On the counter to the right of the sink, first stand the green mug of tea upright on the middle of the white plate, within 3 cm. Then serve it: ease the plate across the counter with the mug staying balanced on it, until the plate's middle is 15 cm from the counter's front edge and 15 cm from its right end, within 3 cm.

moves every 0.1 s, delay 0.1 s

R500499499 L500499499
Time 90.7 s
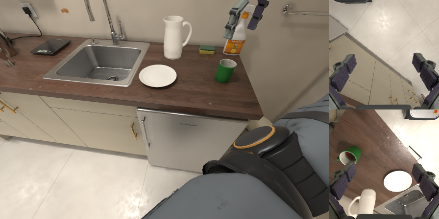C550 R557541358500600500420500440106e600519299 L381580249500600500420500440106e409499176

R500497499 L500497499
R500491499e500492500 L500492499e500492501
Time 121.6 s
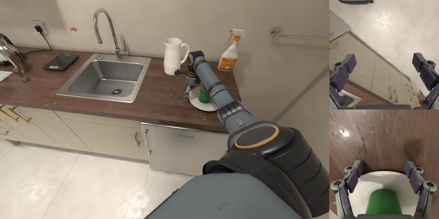C550 R538641399500600500541500591082e563595322 L382580248500600500420500440106e409499175

R517499493500502500500
R515499493500502500500
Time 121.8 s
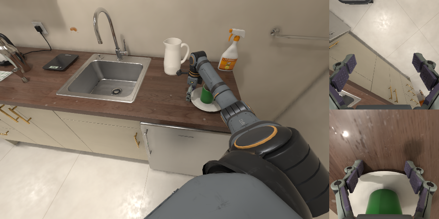C550 R541641398500600500543500591082e566595321 L382580248500600500420500440106e409499175

R516499493500502500500
R514499493500502500500
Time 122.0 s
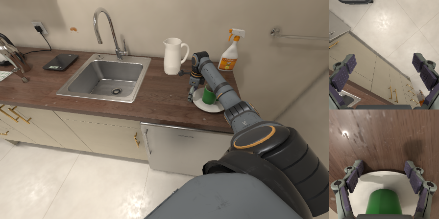C550 R543641397500600500543500590082e569594321 L382580248500600500420500440106e409499175

R514499493
R512499493500501500500
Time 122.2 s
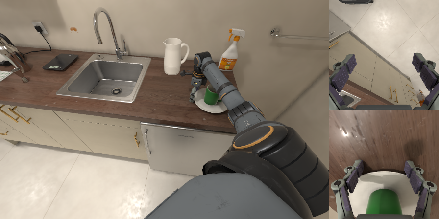C550 R545641397500600501545500589082e572593320 L382580248500600500420500440106e409499175

R512499494
R510499495500501500500
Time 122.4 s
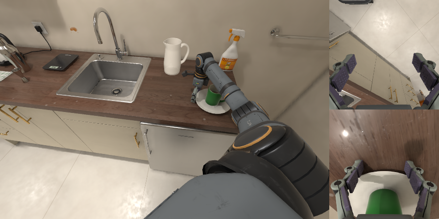C550 R547641396500600500545500589082e574593319 L382580248500600500420500440106e409499175

R509499495
R508499495
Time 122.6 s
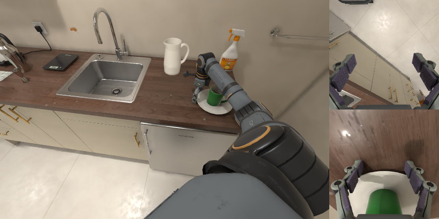C550 R549641395500600501546500589082e576592318 L382580248500600500420500440106e409499175

R507499496
R506499497
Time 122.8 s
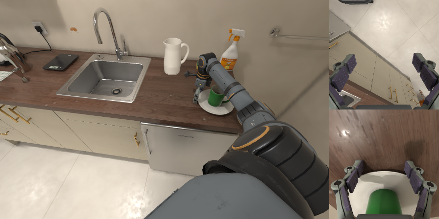C550 R550641394500600501546500589082e578591318 L382580248500600500420500440106e409499175

hold
R503499498
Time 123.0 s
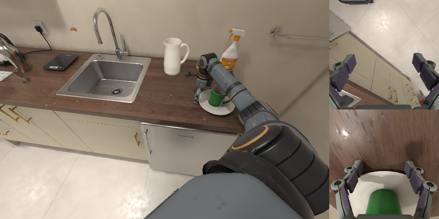C550 R551641394500600500546500589082e579591317 L382580248500600500420500440106e409499175

hold
hold
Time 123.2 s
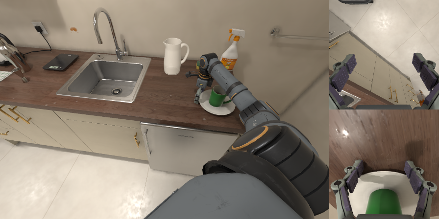C550 R552641394500600500546500589082e579590317 L382580248500600500420500440106e409499175

hold
R500499499
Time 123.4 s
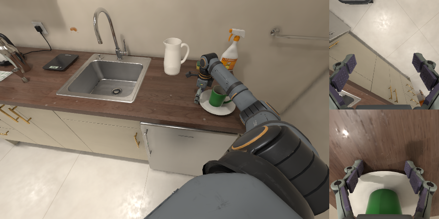C550 R552641394500600500546500589082e580590317 L382580248500600500420500440106e409499175

R498499500
R495499501
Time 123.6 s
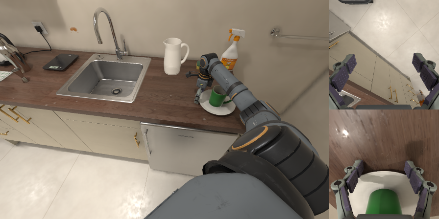C550 R552641394500600500546500589082e580590317 L382580248500600500420500440106e409499175

R492498503
R490495506
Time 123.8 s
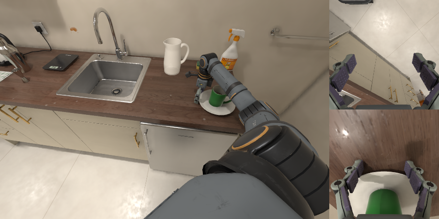C550 R551641394500600500546500589082e578591318 L382579249500600500420500440106e409499175

R488492508500501500524
R486487510
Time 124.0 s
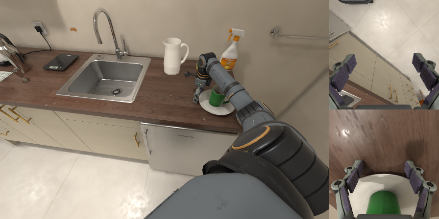C550 R549641395500600500546500589082e576592318 L381579249500600500420500440106e409499175

R485483510
R486478512
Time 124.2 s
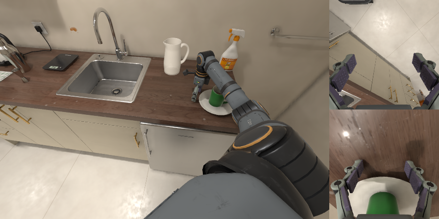C550 R547639397500600500547500588085e573592320 L381580248500600500420500440106e409499175

R487474513
R488470513
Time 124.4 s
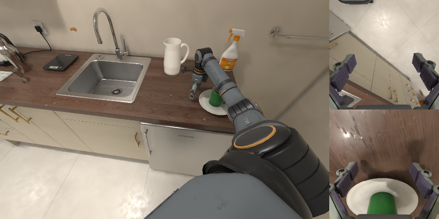C550 R545636399500600500547500588105e569592322 L382580248500600500420500440106e409499175

R489467513
R491465512
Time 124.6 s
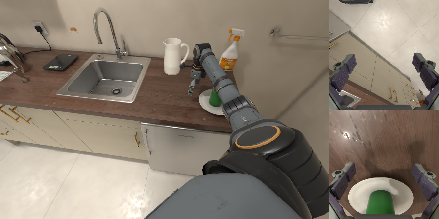C550 R543631402500600500547500588106e565591325 L382580248500600500420500440106e409499175

R493465511
R495468510
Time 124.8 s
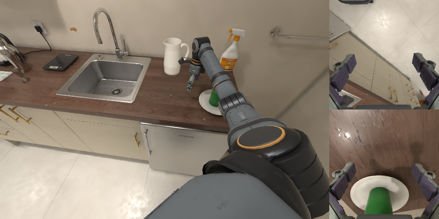C550 R541626404500600500547500588106e561588327 L382580248500600500420500440106e409499175

R496472508
R498479506
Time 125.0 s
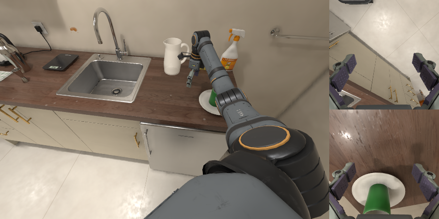C550 R540620406500600500547500588106e558586330 L382580248500600500420500440106e409499175

R499485504
hold
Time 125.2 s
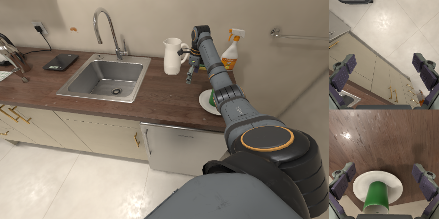C550 R540616407500600500547500588106e556583331 L382580248500600500420500440106e409499175

R500496500
hold
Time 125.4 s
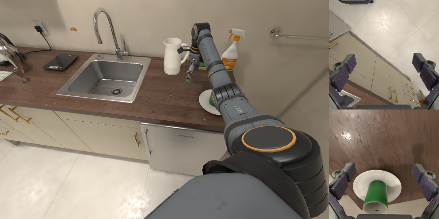C550 R539614408500600500547500588106e555582332 L382580248500600500420500440106e409499175

hold
hold
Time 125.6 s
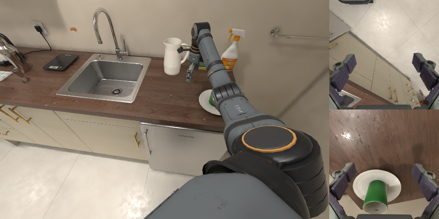C550 R539614408500600500547500588106e555582332 L382580248500600500420500440106e409499175

hold
hold
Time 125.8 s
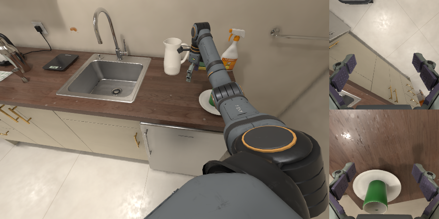C550 R539614408500600500547500588106e555582332 L382579248500600500420500440106e409499175

hold
hold
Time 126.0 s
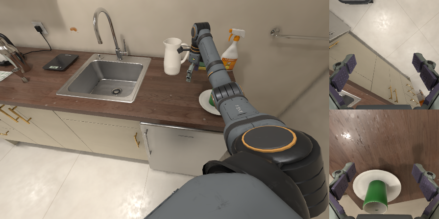C550 R539614408500600500547500588106e555582332 L382580248500600500420500440106e409499175

hold
hold
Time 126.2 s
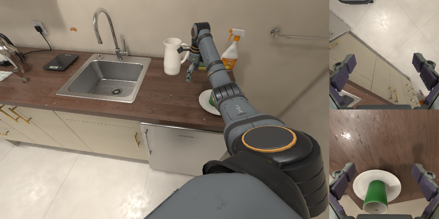C550 R539614408500600500547500588106e555582332 L382580248500600500420500440106e409499175

done
